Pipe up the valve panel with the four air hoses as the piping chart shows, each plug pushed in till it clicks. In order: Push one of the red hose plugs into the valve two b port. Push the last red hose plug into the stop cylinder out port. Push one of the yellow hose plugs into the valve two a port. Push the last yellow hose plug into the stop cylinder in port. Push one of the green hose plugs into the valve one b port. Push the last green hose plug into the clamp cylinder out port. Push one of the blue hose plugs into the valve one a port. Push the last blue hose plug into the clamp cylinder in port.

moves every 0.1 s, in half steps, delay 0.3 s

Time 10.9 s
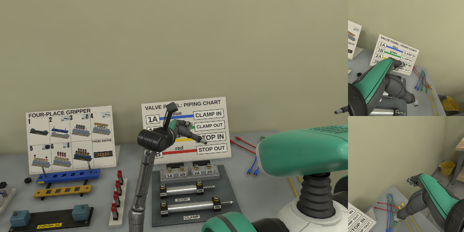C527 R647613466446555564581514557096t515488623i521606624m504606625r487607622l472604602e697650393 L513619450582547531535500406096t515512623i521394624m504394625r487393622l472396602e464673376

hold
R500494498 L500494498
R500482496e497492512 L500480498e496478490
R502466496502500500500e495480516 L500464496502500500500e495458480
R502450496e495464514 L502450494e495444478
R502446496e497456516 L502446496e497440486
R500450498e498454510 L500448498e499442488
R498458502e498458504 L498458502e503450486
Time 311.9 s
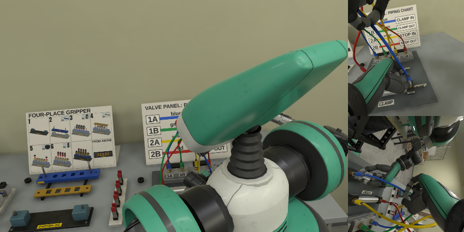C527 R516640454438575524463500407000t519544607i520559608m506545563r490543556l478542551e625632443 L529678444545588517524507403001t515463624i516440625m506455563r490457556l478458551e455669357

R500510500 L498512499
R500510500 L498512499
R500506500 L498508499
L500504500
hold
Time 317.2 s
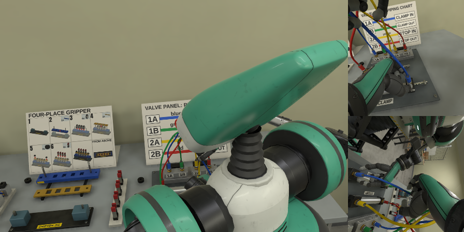C527 R516644454438575524463500407018t517524606i517571607m506543574r490540566l479539559e626633442 L529683444544588518524508403014t515473624i515432625m506456571r490460563l479461558e454669355

R527472491 L484468492
R534466491498504499500 L473454487499502497500
R542464491498506496500 L463448480499502494500m500500501
R548470493494512491500 L453448474498504489500
R549476494492518487500 L444452468497506486500
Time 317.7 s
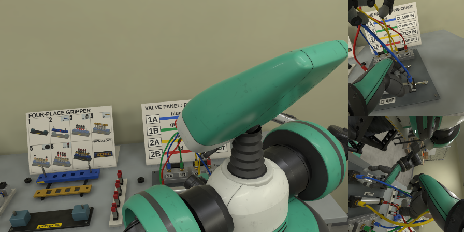C527 R520641453438575524463500407018t517524606i517571607m506543574r490541566l479539559e630630440 L528680443544588518524508403014t515474624i515432625m506456573r490460565l478461560e453668355

R554480497489524483500 L438454464498508484500
R559482498488528482500 L434454462498508484500e439464443
R562484500488530482500 L434454462497506483500e440458442
R562484500488528482500 L435454465497506483500
R561484502486528481500 L430458471497508486500
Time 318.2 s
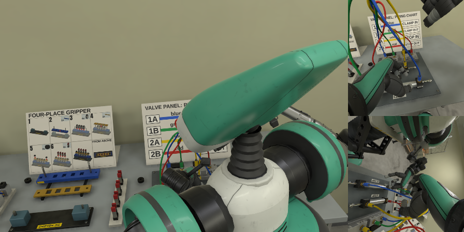C527 R534633451449582528449498414018t517524606i517571607m506543574r490541566l479539559e635634432 L513666435554583514520504402014t515474624i515432625m507456574r490460566l479461560e439662344

R558484502486528481500 L425464475499508490500
R554486502488526482500 L420474484501508491500
R547488502491522485500 L417482489500508493500
R535490501493516488500 L416484490499508494500
R521494501495510492500 L416484490499506494500
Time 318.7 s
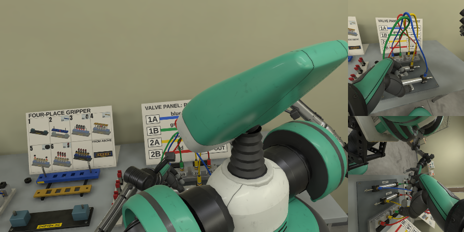C527 R551629451469591528429498430018t517524606i517571607m506543574r490541566l479539559e635638427 L495655427564576509514501401014t515474624i515432625m507456574r490460566l479461560e426650328

R509498501 L423486493501506496500
R502500501498502499500 L434486495
L453490495499504497500
L471494498
L487498498
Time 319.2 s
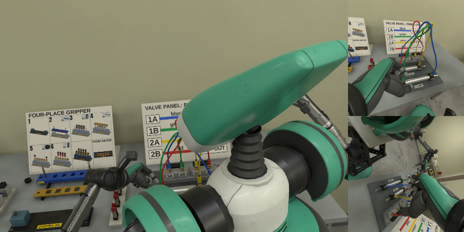C527 R558628451479594527422500437018t517524606i517571607m506543574r490541566l479539559e636639426 L474650425568573506508500400014t515474624i515432625m506456574r490460566l479461560e422640318

hold
hold
hold
hold
hold
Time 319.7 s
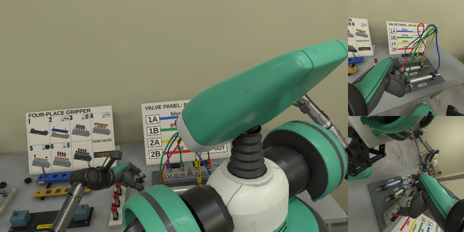C527 R558628451479594526422500438018t517524606i517571607m506543574r490541566l479539559e636639426 L469649424569573504507500400014t515474624i515432625m507456574r490460566l479461560e422639317

hold
hold
hold
hold
hold
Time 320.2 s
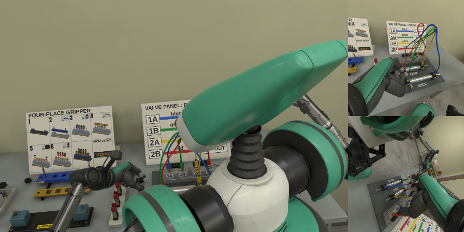C527 R558628451479594526422500438018t517524606i517571607m506543574r490541566l479539559e636639426 L469649424568573504507500400014t515474624i515432625m507456574r490460566l479461560e422639317

hold
hold
hold
hold
hold
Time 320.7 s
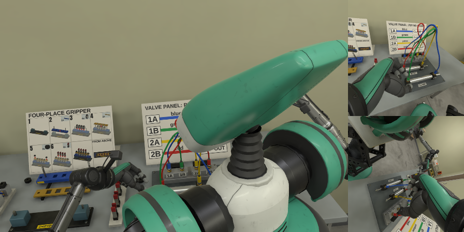C527 R558628451479594526422500438018t517524606i517571607m506543574r490541566l479539559e636639426 L469649424568573504507500400014t515474624i515432625m507456574r490460566l479461560e422639317

done
